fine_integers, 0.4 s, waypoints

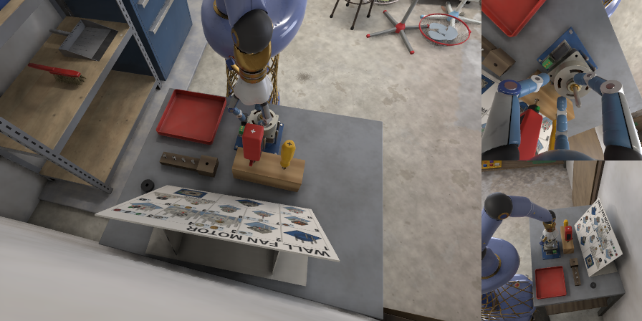R 436 134 132, 1 1 -100, -35 94 1, 45, tips 0 -31 147, 26 15 146, -26 15 147. Base. Camera 830 219 688, -41 -14 -90, -23 97 -5
43640,13370,13178,-5553,30825,184,4489,0,-3093,14674,2630,1510,14645,-2605,1502,14663,0,0,0

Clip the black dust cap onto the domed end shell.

51644,-277,11060,-1412,31301,206,4768,0,-3206,14669,2772,1586,14643,-2747,1578,14661,-1,2,1
